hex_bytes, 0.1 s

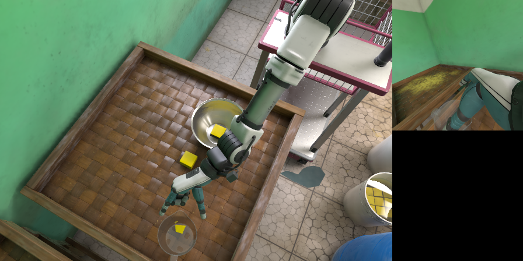R -37 798 118, -13 66 -74, -99 -13 6, 71, tips 15 -12 123, 15 106 124, 6 43 74, -10 40 66. Camera 1725, 0 91 43, 100 0 0

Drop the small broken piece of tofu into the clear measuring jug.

7F27DD797800800800412800800800800800800800800800800800800
